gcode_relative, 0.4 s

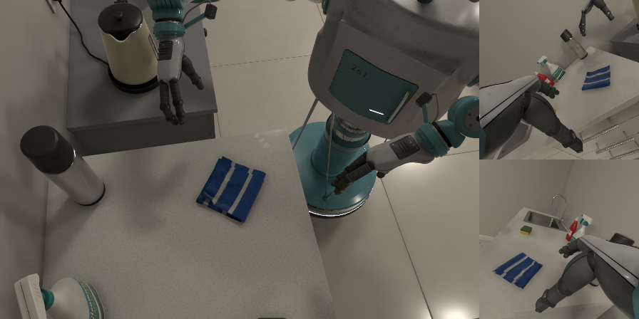R 510 -302 1087, 7 45 -89, 94 27 21, 96, tips 15 -12 123, 22 106 124, 4 106 125. L 454 90 1087, 26 -10 -96, -79 55 -28, 96, tips 15 12 123, 21 -104 125, 4 -106 125. Camera 829 36 1749, -37 -23 -90, -58 82 3

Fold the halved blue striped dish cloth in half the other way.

M2
